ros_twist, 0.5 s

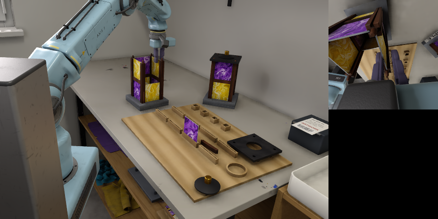R 681 -244 193, -1 0 -100, 55 -83 0, 15. Base. Camera -494 -298 504, 91 1 -42, 3 -100 3

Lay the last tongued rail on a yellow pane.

twist: {linear: {x: -0.002, y: 0.001, z: 0.029}, angular: {x: 0.00, y: 0.00, z: 0.00}}
gripper: {position: 0.016}
cmd_vel: {linear: {x: 0.000, y: 0.000}, angular: {z: 0.000}}
